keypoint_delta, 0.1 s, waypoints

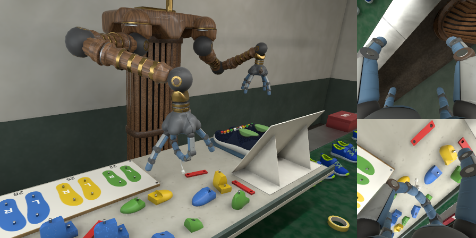R 32 415 830, 8 100 -2, 52 -6 -85, 0, tips 0 -8 163, 131 0 168, 0 8 163, -131 0 169. L 558 338 1800, 0 100 0, -79 0 -62, 195, tips 0 110 179, 110 0 179, 0 -110 179, -110 0 179. Base. Camera 557, 1 31 95, 100 -4 0

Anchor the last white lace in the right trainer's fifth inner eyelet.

R525483613524497496537493509t500502499m500496497r501500501 L501499500 B500500500
